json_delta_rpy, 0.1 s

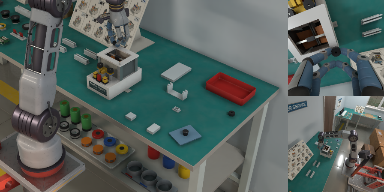R 831 83 153, 7 -1 -100, 29 96 1, 18, tips 18 -17 146, 18 17 147, -18 5 143, -18 -5 142. Base. Camera -389 -1053 1100, 62 51 -59, 64 -76 2

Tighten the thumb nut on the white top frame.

{"arm": {"position": {"x": -0.1, "y": -0.5, "z": -0.1}, "rotation": {"roll": 0.0, "pitch": 0.0, "yaw": -4.2}, "grip": 0.02}}
